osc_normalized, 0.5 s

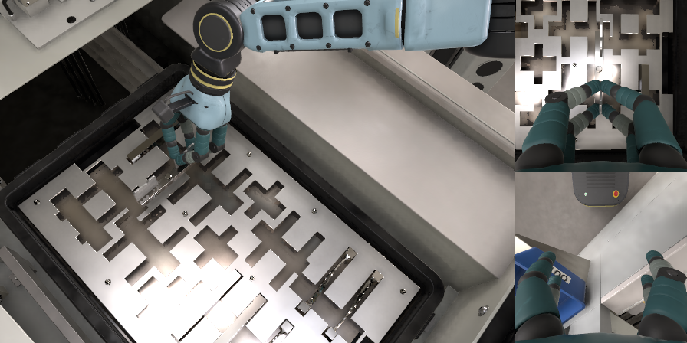R 348 2 222, 0 0 -100, 0 100 0, 112, tips 19 -66 131, 19 66 131, -19 66 131, -19 -66 131. L 563 424 127, 31 30 -90, 71 -71 1, 0, tips 19 5 129, 19 -7 130, -19 -6 130, -19 6 130. Camera 487 736 713, -5 -43 -90, -100 2 4

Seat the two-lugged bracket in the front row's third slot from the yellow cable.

[0.000, 0.000, 0.000, 0.000, 0.000, 0.000, -1.00, 0.000, 0.000, 0.000, 0.000, 0.000, 0.000, 0.000, 0.000, 0.000, 0.000, 0.000, 0.000, -0.146, -0.069, -0.100, 0.000, 0.000, 0.000, 1.00, 0.000, 0.000, 0.000, 0.000, 0.000, 0.000, 0.000, 0.000, 0.000, 0.000, 0.000, 0.000]
